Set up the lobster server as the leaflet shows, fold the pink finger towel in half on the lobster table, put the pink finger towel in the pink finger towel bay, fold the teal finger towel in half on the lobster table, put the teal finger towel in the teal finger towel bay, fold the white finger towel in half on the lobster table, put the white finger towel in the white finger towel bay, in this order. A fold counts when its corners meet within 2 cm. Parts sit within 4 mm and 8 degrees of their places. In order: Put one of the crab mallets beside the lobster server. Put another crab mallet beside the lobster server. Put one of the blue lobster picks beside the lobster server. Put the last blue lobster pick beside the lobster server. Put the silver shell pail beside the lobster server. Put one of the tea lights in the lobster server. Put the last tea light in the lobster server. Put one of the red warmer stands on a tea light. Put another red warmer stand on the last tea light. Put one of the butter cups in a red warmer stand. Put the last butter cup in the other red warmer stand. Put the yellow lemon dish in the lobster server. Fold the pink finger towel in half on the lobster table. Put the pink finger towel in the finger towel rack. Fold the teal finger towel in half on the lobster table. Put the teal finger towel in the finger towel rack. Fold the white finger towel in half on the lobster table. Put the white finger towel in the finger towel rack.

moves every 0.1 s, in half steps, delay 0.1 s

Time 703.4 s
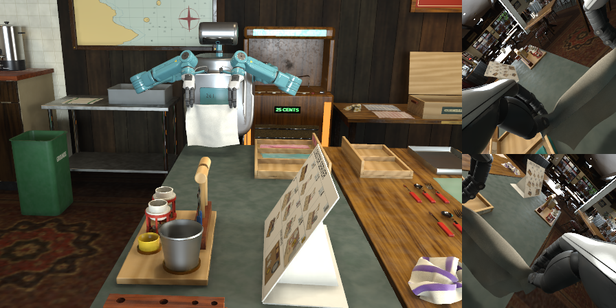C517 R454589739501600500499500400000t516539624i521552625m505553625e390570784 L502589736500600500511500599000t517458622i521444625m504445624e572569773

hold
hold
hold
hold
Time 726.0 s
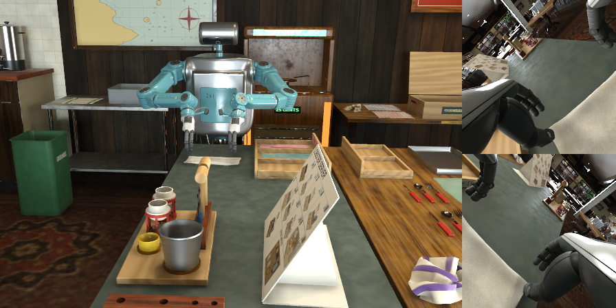C517 R455633716500600496500496400036t515521624i521572626m504572625e396589786 L503633711500600496510504599036t515479624i521428625m504428625e568587776

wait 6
R500504498t500495500i500505500m500506500 L500504498t500506500i500494500m500494500
R500510496t500490500i500510500m500511500 L500508496t500510500i500490500m500490500
R499516492t500491500 L499516492i500491500
R499520490498500498500 L499520490
R497524490 L499524488
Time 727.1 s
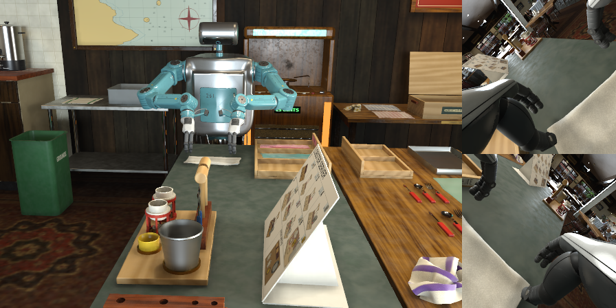C517 R455635714500600496500496400054t515512624i521581626m504582625e397590786 L503635710500600496510504599054t515487624i521419625m504418625e567588776

R497528490 L501528486498500500500
R497530488 L499532486
R497532490 L499532490
R498530494 L499528492
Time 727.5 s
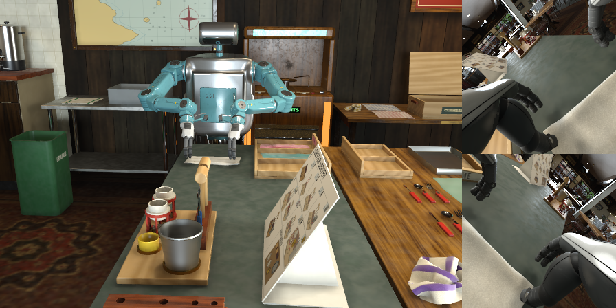C517 R454641712500600495500495400056t515511624i521582626m504583625e399593787 L503641707500600495510505599056t515488624i521418625m504418625e565591777

R500526496 L500526496
R500522498 L500522498
R500518500 L500518500
R500514500 L500514500
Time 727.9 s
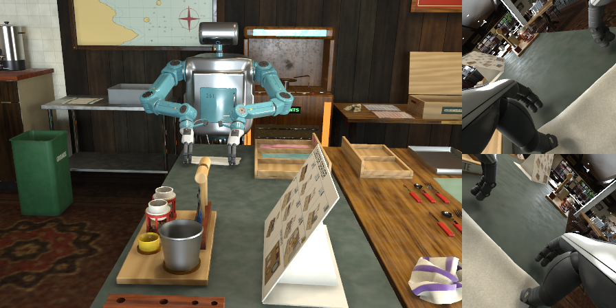C517 R454646711500600495500495400056t515511624i521582626m504583625e400595787 L503646706500600495510505599056t515488624i521418625m504418625e564593777

R500510500 L500510500
hold
R500502500
hold
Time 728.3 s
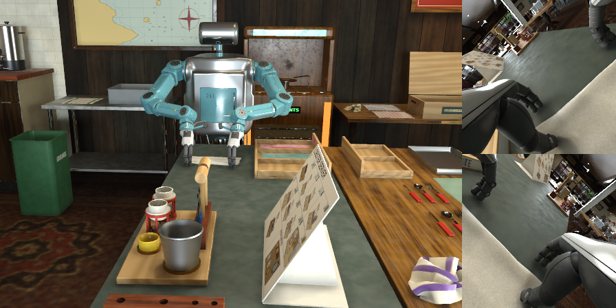C517 R454648711500600495500495400056t515511624i521582626m504583625e400595788 L503648706500600495510505599056t515488624i521418625m504418625e564594777

hold
Rt501500500 L500502500
R500504500 L500504500
R500504500498500500500 L500506500
L500506500t501501500
R500506498
L500508500498500502500
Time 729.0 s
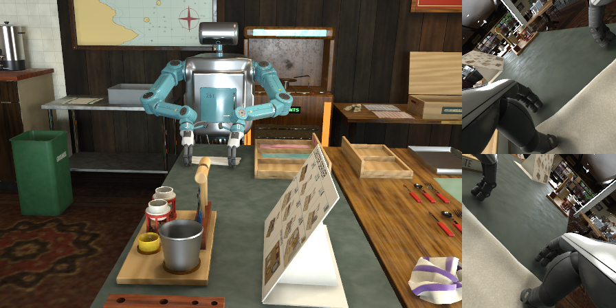C517 R454648711500600495500495400056t515511624i521582626m504583625e400595788 L503648706500600495510505599056t515488624i521418625m504418625e564594777

R500506502 L500506502
R500506504 L500506506500500500500
R499506510t502500501 L501508510
R499506518 L501508518
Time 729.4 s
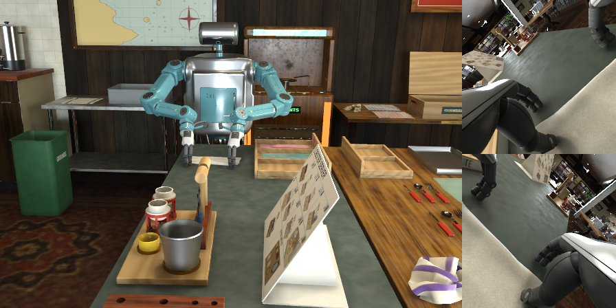C517 R454648712500600495500495400054t515513624i521582626m504583625e399596788 L503648707499600495510505599054t514486624i521418625m504418625e564594778

R502506524 L502506524t502504501
R502508526 L502506526t502506501
R502508528t501494500 L502508526
R500508528t501493500 L502508528t501507500
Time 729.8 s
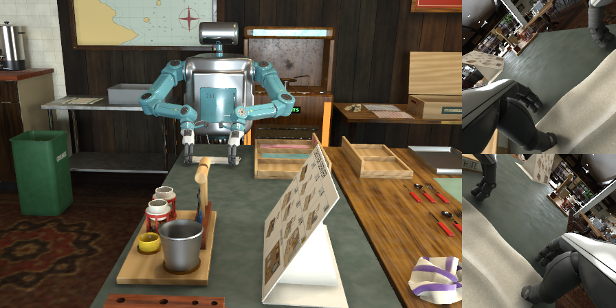C517 R455648717500600494500494400051t516516625i521582626m504583625e397597790 L503648711499600495510506599053t515485624i521418625m504418625e567595779

R502508528t501492500 L502508528
R502510524504500500500t500491500 L504510524502500500500t501508500
R501510518506500500500 L503510518506500500500t501508500
R499510514508502501500t500492500 L501510514508500499500
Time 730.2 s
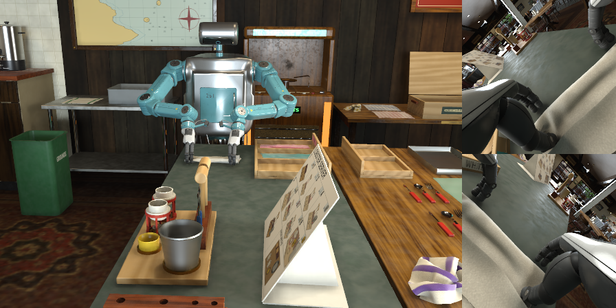C517 R455648721501600496500496400054t516513624i521582626m504583625e395598791 L503648716499600496510504599054t516487624i521418625m504418625e569596780

R499508510508500501500t500492500 L501508510508500497500t500508500
R498508504506500500500t500492500 L500508504506500498500t500508500
R500506502504500500500 L500506502504500500500
R500506502504500500500
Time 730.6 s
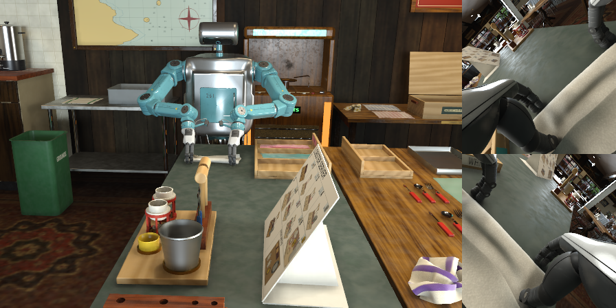C517 R455648722501600501500501400058t516509624i521582626m504583625e396597790 L503648717500600501510499599059t516492624i521418625m504417625e568596780

L500504502502500500500t500503500
Rt500497500 Lt500501500
Rt499500500 Lt500499500
Rm501499500 Lt500498500m500501500
Rt499502500i499500500 Lt499497500
Lt499496500m500502500
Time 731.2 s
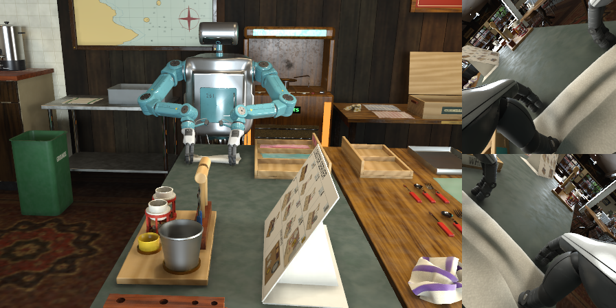C517 R455648722501600502500502400060t515507624i521582626m504582625e396597790 L503648717500600501510499599061t515493624i521418625m504417625e568595780

Rt499503499i499500499 L500506500500500500500t499496500
R498508500t500504499 L500506500498500500500t500496500
Rt500504500 Lt500496500
R498506502500500502500t500504500i501500500 L502508500t500495500
Rt500504501m499500501
